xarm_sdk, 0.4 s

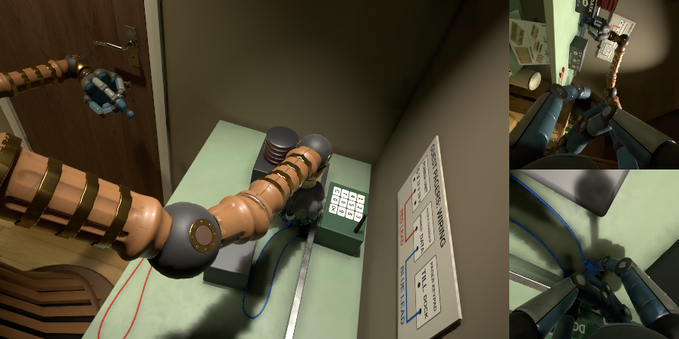R 796 -233 21, 3 2 -100, 85 53 3, 0, tips 0 35 116, 14 0 179, 0 -6 139, -13 0 179. L 472 253 161, 29 -96 -2, 86 26 43, 0, tips 0 -35 116, 22 0 179, 0 6 140, -22 0 179. Base. Camera 317 -643 832, 42 55 -72, 86 -49 13
right.set_servo_cartesian([796.1, -232.7, 20.9, 178.2, 0.0, 122.0])
right.set_gripper_position(0)
right.move_thumb(0.0, 35.0, 115.6)
right.move_index(14.2, -0.2, 179.3)
right.move_middle(0.0, -6.1, 139.4)
right.move_ring(-12.9, 0.0, 179.0)
left.set_servo_cartesian([472.4, 252.8, 161.0, 92.2, 64.2, 19.1])
left.set_gripper_position(0)
left.move_thumb(0.0, -34.9, 115.6)
left.move_index(22.5, 0.0, 179.2)
left.move_middle(0.0, 6.1, 139.8)
left.move_ring(-22.4, 0.0, 179.2)
base.move(0.0, 0.0, 0.0)

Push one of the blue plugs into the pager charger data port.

right.set_servo_cartesian([795.9, -231.9, 30.9, 178.2, 0.0, 122.0])
right.move_thumb(0.0, 34.6, 121.5)
right.move_index(6.6, -0.1, 175.6)
right.move_middle(0.0, -11.5, 131.9)
right.move_ring(-3.8, 0.0, 174.3)
left.set_servo_cartesian([472.7, 252.9, 162.2, 92.3, 64.2, 19.1])
left.move_thumb(0.0, -33.9, 119.6)
left.move_index(22.3, 0.0, 179.2)
left.move_middle(0.0, 12.3, 131.2)
left.move_ring(-22.3, 0.0, 179.2)
base.move(-0.1, 0.1, 0.0)
